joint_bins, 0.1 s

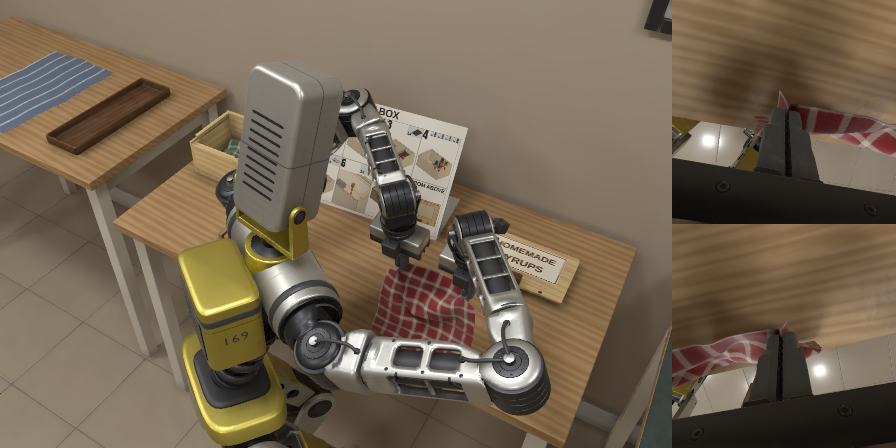R joints 116 47 -98 120 -77 81 -140, 392 -131 209, 20 13 -97, 54 -84 0, 2. L joints 113 9 -87 114 104 -97 137, 310 -5 209, 20 13 -97, 54 -84 0, 2. Torso joints 351. Base. Camera -191 -792 1150, 30 68 -67, 91 -41 0

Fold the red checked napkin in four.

124 124 126 124 124 125 128 0 125 131 125 129 124 130 125 0 128 128 128 128
